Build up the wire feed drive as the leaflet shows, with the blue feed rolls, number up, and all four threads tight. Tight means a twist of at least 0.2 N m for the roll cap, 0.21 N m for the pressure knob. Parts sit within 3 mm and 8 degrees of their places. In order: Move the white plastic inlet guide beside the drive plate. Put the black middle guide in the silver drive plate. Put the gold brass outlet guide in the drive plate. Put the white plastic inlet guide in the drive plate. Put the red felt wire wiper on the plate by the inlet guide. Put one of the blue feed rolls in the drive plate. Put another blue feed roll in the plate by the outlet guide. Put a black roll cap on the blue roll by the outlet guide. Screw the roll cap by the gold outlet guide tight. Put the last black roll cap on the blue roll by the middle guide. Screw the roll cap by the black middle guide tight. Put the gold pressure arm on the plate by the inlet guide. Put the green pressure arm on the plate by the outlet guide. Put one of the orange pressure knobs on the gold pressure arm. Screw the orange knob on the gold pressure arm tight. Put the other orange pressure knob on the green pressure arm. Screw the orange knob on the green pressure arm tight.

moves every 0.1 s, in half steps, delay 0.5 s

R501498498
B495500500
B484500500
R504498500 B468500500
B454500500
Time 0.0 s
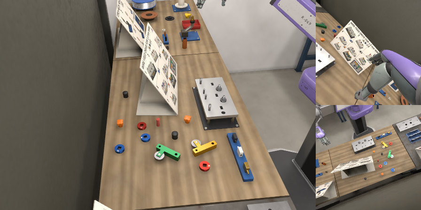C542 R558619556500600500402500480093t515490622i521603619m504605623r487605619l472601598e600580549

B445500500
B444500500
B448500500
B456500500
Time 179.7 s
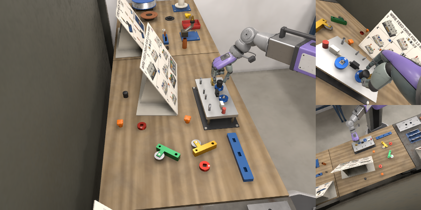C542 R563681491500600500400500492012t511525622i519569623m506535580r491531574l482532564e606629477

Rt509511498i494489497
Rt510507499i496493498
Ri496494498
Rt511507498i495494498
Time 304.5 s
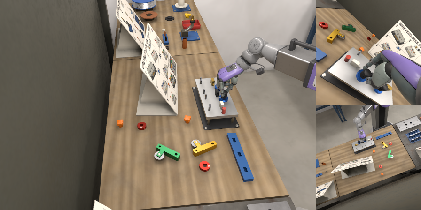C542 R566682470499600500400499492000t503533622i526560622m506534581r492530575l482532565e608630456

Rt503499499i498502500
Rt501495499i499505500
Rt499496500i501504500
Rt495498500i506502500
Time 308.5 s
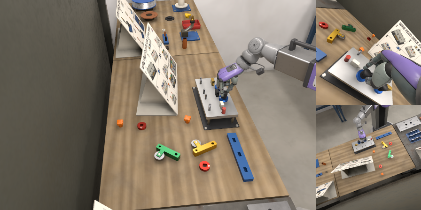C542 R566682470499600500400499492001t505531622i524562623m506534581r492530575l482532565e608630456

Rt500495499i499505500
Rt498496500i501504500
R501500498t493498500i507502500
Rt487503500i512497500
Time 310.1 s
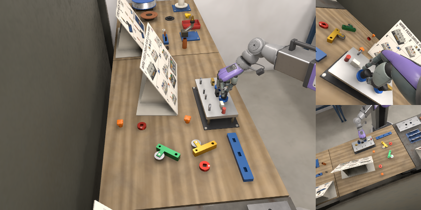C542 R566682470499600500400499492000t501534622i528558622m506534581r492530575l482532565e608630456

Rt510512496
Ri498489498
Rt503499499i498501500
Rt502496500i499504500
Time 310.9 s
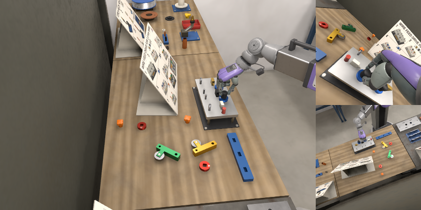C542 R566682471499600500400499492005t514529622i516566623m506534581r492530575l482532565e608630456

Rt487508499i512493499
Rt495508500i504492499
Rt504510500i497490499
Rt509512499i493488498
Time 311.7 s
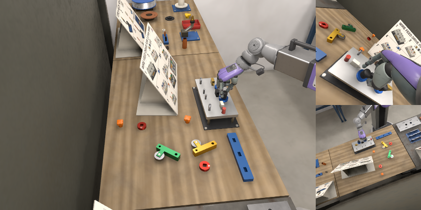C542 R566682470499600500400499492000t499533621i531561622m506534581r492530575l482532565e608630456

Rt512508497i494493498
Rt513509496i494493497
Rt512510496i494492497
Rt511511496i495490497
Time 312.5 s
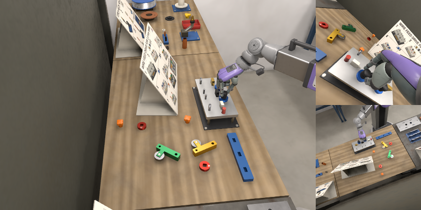C542 R566682470499600500400499492003t508530622i522563623m506534581r492530575l482532565e608630456

Rt498497500i502503500
Rt491500500i507501500
Rt486504500i512496500
Rt486507500i514493500
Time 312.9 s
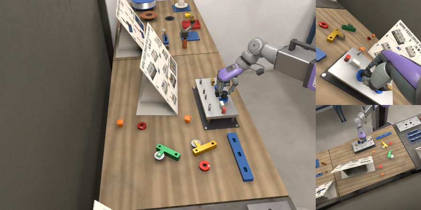C542 R566682471499600500400499492007t515528622i516567623m506534581r492530575l482532565e608630456

Rt492508499i508492499
Rt500509499i500491499
Rt507511499i494489498
Rt509512498i493489497
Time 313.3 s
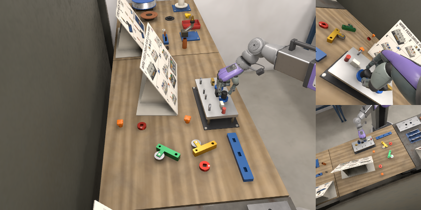C542 R566682470499600500400499492011t509526622i521569623m506534581r492530575l482532565e608630456

Rt510508499i495492498
Rt510508498i495493498
Rt511508498i495493498
Rt512508497i495493497
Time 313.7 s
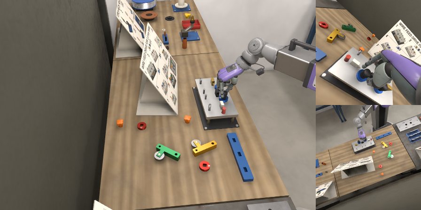C542 R566682470499600500400499492000t500534622i530559622m506534581r492530575l482532565e608630456

Rt512509497i494493498
Rt512510496i494492497
Rt512511496i494491497
hold
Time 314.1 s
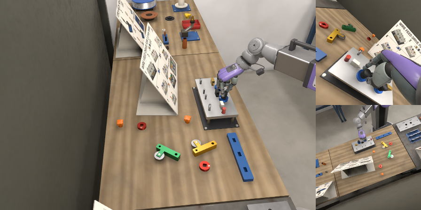C542 R566682470499600500400499492000t502533622i527559622m506534581r492530575l482532565e608630456

Rt509512495i498488497
Rt503499499i498502500
Rt501496500i499505500
Rt499496500i500504500
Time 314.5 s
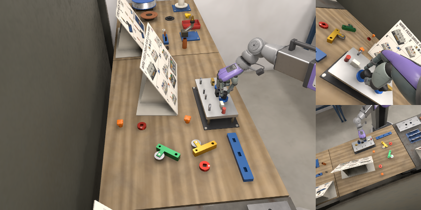C542 R566682470499600500400499492004t509530622i520564623m506534581r492530575l482532565e608630456

Rt494498500i505502500
Rt488502500i511498500
Rt485506500i514494500
Rt489508500i510492500
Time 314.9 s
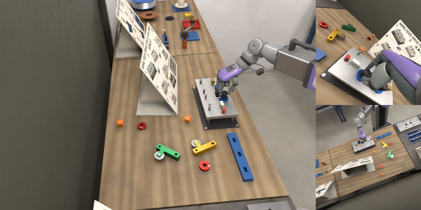C542 R566682471499600500400499492007t515528622i516567623m506534581r492530575l482532565e608630456

Rt497508499i503492499
Rt505510499i496490498
Rt509512498i493488497
Rt510508499i495492498
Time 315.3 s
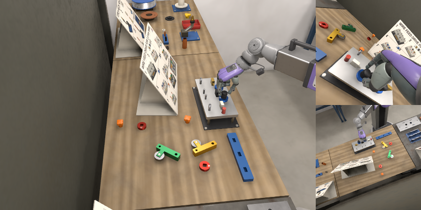C542 R566682470499600500400499492009t506527622i524568623m506534581r492530575l482532565e608630456

Rt510508499
Rt511508498i496493498
Rt511508498i494493498
Rt512508497i494492497
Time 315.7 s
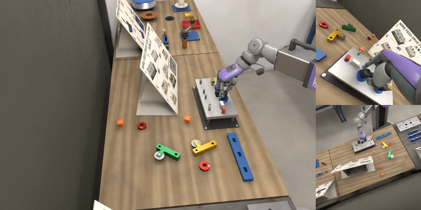C542 R566682470499600500400499492000t500535622i529559622m506534581r492530575l482532565e608630456

Rt512509496i493491497
Rt512510496i494490497
Rt511511496i495489497
Rt509512496
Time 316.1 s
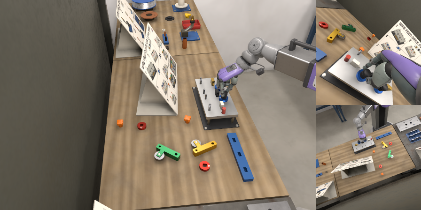C542 R566682470499600500400499492000t503534622i527560622m506534581r492530575l482532565e608630456

Rt503500500i497501500
Rt502497499i499503500
Rt501495499i500504500
Rt497497500i503502500
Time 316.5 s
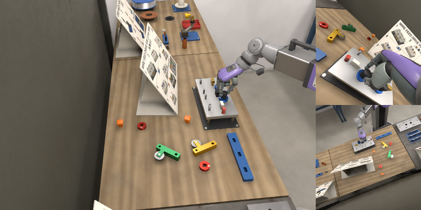C542 R566682470499600500400499492005t511530622i519565623m506534581r492530575l482532565e608630456

Rt490500500i509500500
Rt485505500i513496499
Rt487508500i513493500
Rt494508500i506493500
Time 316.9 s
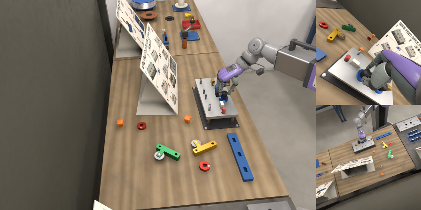C542 R566682470499600500400499492008t515527622i515568623m506534581r492530575l482532565e608630456

Rt503510500i499491499
Rt508511498i494488497
Rt509512498i494489497
Rt510508499i495493498
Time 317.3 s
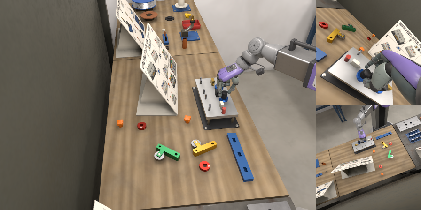C542 R566682470499600500400499492007t502528622i527567623m506534581r492530575l482532565e608630456

Rt510507498i495493498
Rt511508498i494493498
Rt512508497i494493498
Rt512509496i494492497
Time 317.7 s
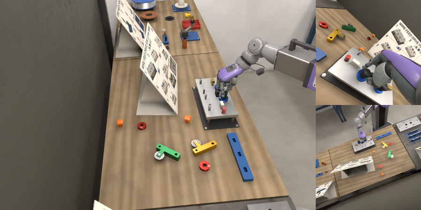C542 R566682470499600500400499492000t501535622i529558622m506534581r492530575l482532565e608630456

R500500500t512510496i494491497
Rt511511496i495490497
Rt510512496i496489497
hold
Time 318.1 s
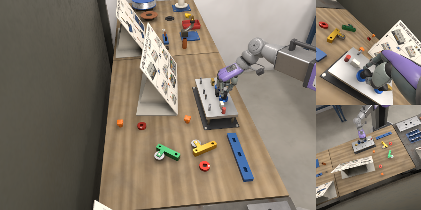C542 R566682470499600500400499492001t504532622i525562623m506534581r492530575l482532565e608630456

Rt502498499i498502500
Rt500495499i499505500
Rt498496499i501504500
Rt493498500i507502500
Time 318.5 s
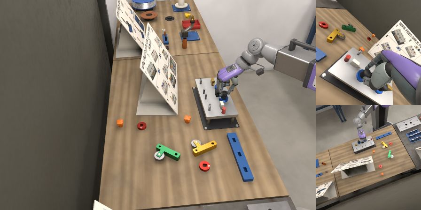C542 R566682470499600500400499492005t513529622i517565623m506534581r492530575l482532565e608630456

Rt487503500i512497500
Rt485507500i513494500
Rt490508500i509492500
Rt499509500i502492499
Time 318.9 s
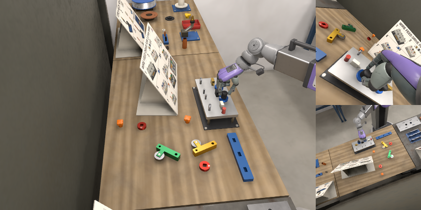C542 R566683471499600500400499492011t515525621i516569623m506534581r492530575l482532565e608630456

Rt506511499i495489498
Rt509512498i493488497
Rt510508499i495492498
hold
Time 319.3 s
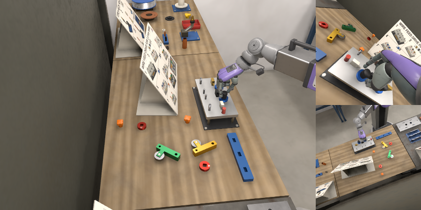C542 R566683471499600500400499492003t499531621i531564623m506534581r492530575l482532565e608630456

Rt511507498i495493498
Rt512508498i494493498
Rt512508497i493493498
Rt512509496i493492497
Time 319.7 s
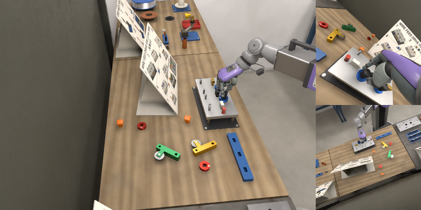C542 R566682470499600500400499492000t501535622i528558622m506534581r492530575l482532565e608630456

Rt512510496i494490497
Rt511511496i496489497
Rt509512496
Rt503499500i498501500
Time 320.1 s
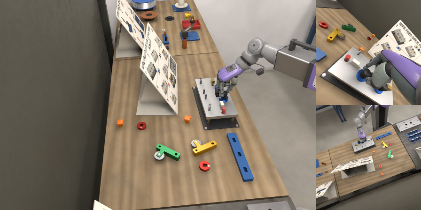C542 R566682470499600500400499492001t505532622i524562623m506534581r492530575l482532565e608630456

Rt501496500i499504500
Rt500496500i500504500
Rt495497500i504502500
Rt489501500i510499500
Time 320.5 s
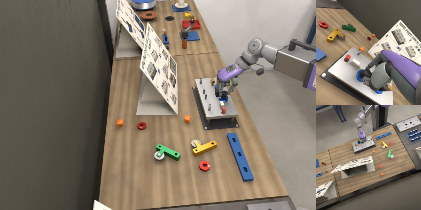C542 R566683471499600500400499492005t514529622i516566623m506534581r492530575l482532565e608630456

Rt486505500i514495500
Rt488508499i512493499
Rt495509499i504492499
Rt503510499i497490499
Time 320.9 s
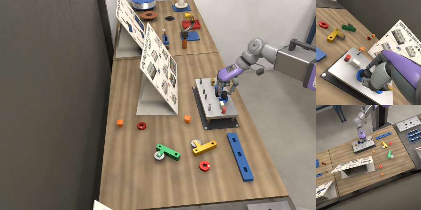C542 R566683471499600500400499492011t514525622i517569623m506534581r492530575l482532565e608630456

Rt509512499i494488498
Rt511508499i495491498
Ri495493498
Rt511508498i495493498
